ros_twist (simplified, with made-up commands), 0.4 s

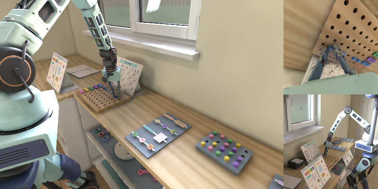R 386 402 806, 10 19 -98, -89 46 0, 24. Base. Camera 204 -481 1281, 33 82 -48, 92 -38 -2

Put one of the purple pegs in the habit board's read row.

twist: {linear: {x: 0.002, y: -0.003, z: 0.047}, angular: {x: 0.00, y: 0.00, z: 0.00}}
gripper: {position: 0.024}
cmd_vel: {linear: {x: 0.000, y: 0.000}, angular: {z: 0.000}}
